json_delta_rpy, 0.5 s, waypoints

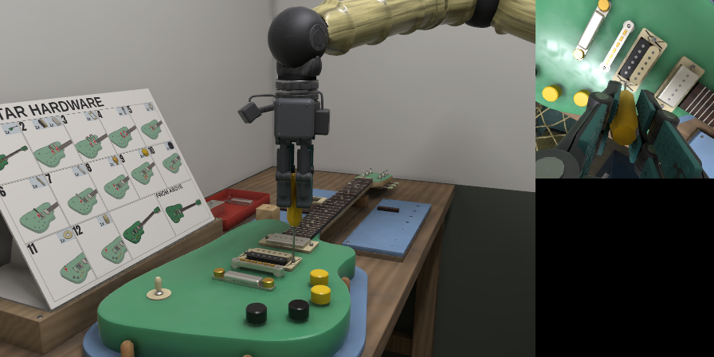R 682 -172 165, 1 1 -100, 16 -99 -1, 20. Base. Camera 469 568 379, 32 -92 -24, -94 -33 0

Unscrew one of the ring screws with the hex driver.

{"arm": {"position": {"x": -0.5, "y": -1.9, "z": 5.2}, "rotation": {"roll": -0.2, "pitch": 0.5, "yaw": 36.5}, "grip": 0.00}, "base": {"forward": 0.1, "left": 0.0, "turn_left": 0.0}}
